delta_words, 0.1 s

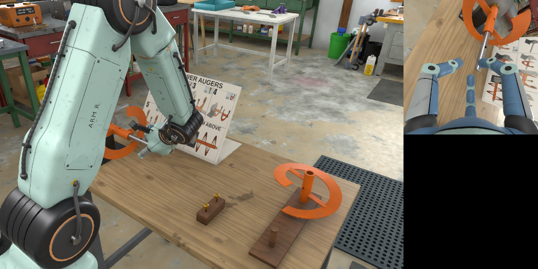R -150 525 848, -45 64 62, 62 -27 73, 34, tips 0 -25 147, 22 13 146, -22 13 147. Base. Camera 694, 1 49 87, 100 -2 0

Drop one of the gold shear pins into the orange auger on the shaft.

R right 24 down 7 near 10 tipnear 5 ccw 5 tipright 6 close 1t500500500i500500500m500499499 B500500500
